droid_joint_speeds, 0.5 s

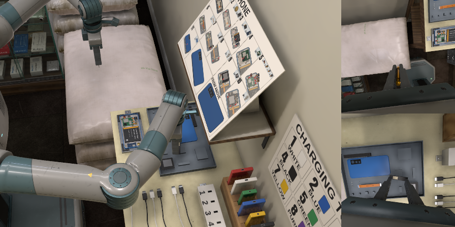R joints 87 23 -89 80 -96 87 -109, 711 -108 43, 7 0 -100, -24 -97 -2, 47. L joints 87 58 -72 127 98 -103 70, 470 292 141, 0 0 -100, 0 -100 0, 10. Torso joints 630. Base. Camera 474 -846 1219, 17 59 -79, 98 -21 5

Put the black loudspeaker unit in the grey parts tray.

[-0.04, -0.01, -0.03, -0.05, -0.03, -0.05, -0.25, 0.67, 0.00, 0.00, 0.00, 0.00, 0.00, 0.00, 0.00, 1.00, 0.000, 0.000, 0.000, 0.000]
